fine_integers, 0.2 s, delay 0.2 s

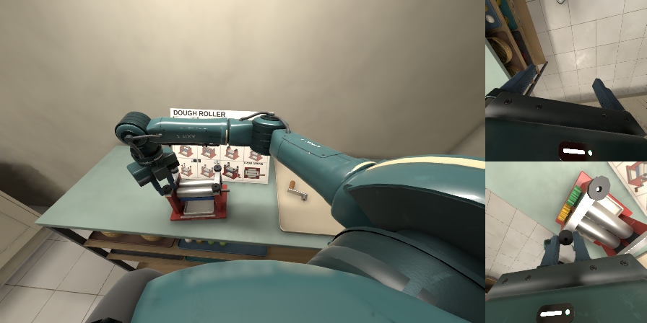R 484 0 158, -1 0 -100, 27 -96 0, 26. L 273 420 253, 1 0 -100, -50 87 0, 110. Base. Head -31 43. Camera 98 -43 560, 62 -38 -68, -52 -86 0
48399,-30,15832,-31115,-4254,216,2640,27343,41954,25322,-8141,30297,-48,11000,0,0,0,-5422,7553

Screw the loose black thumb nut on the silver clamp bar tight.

48951,-206,15770,-29874,9744,-100,0,27443,41927,25295,-8145,30311,-41,11000,9,-4,-2,-5414,7553
